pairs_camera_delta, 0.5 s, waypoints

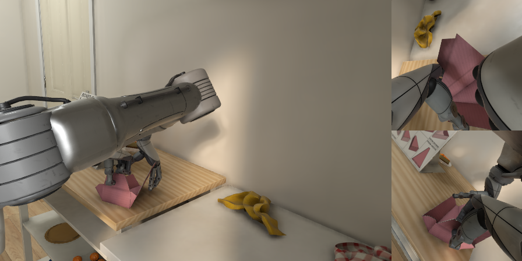R -265 174 1023, -6 96 26, 41 -22 89, 0, tips 17 32 122, 22 45 118, 7 48 68, -11 46 60. L -213 173 1112, -52 80 29, -84 -54 -2, 104, tips 9 10 133, 25 -112 135, 7 -113 135, -12 -113 131. Base. Camera 527, 6 -96 -27

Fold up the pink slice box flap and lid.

R: position x=+0 y=+2 z=+1 rotation rx=+0.0 ry=+0.0 rz=-0.1 thumb thumb_x=+2 thumb_y=+24 thumb_z=-9 index index_x=+4 index_y=-15 index_z=-12 middle middle_x=+0 middle_y=-1 middle_z=+0 ring ring_x=+0 ring_y=-1 ring_z=+1 | L: position x=-13 y=+2 z=+3 rotation rx=-1.2 ry=+1.5 rz=-5.7 grip=-1 thumb thumb_x=+0 thumb_y=+0 thumb_z=+0 index index_x=+0 index_y=-1 index_z=-1 middle middle_x=+0 middle_y=-1 middle_z=+0 ring ring_x=+0 ring_y=+0 ring_z=+0 | base forward=+0 left=+0 turn_left=+0.0
